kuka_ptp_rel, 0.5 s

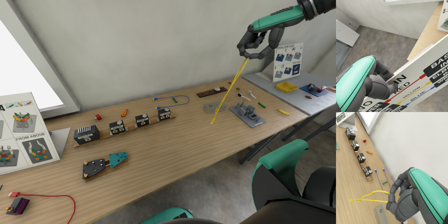R joints 129 98 -88 107 111 -87 -21, 375 -419 402, 10 1 -100, 81 58 8, 0, tips 18 39 107, 19 51 108, 7 45 63, -10 43 56, -22 42 51. L joints 97 140 -56 113 86 -100 32, 104 622 381, -7 -13 -99, -45 -88 15, 0, tips 14 -39 124, 19 -52 125, 4 -52 124, -13 -50 122, -27 -54 109. Torso joints 296. Base. Camera 110 -33 536, 66 -29 -69, -38 -93 3

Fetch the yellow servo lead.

R: PTP_REL {A1 0.01, A2 0.14, A3 0.00, A4 -0.07, A5 0.05, A6 -0.04, A7 -0.18}
R: GRIP(0.5)
L: PTP_REL {A1 0.05, A2 0.12, A3 0.15, A4 0.19, A5 0.08, A6 -0.11, A7 0.06}
SET_base({forward 1.6, left 127.7, turn_left 0.41})
